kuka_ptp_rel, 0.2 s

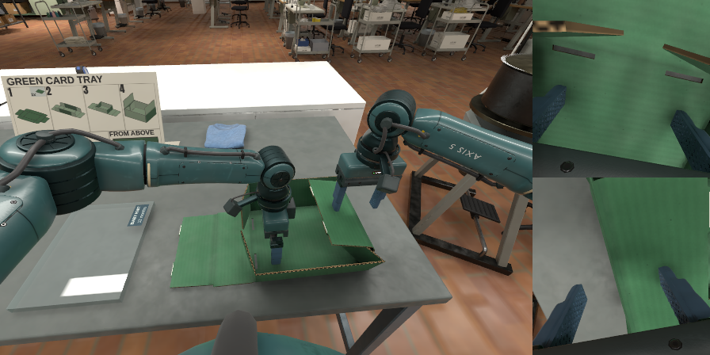R joints 70 52 -67 108 -99 99 -128, 441 -236 108, 0 2 -100, -1 100 2, 76. L joints 86 3 -105 80 89 -74 -12, 439 -56 15, 0 -1 -100, 100 0 0, 110. Torso joints 372. Base. Head -6 41. Camera 111 -8 488, 75 -7 -66, -10 -100 0

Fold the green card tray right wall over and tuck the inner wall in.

R: PTP_REL {A1 0.28, A2 0.16, A3 0.22, A4 0.12, A5 0.32, A6 0.34, A7 -0.02}
L: PTP_REL {A1 0.02, A2 0.01, A3 -0.01, A4 0.09, A5 -0.03, A6 0.01, A7 0.08}
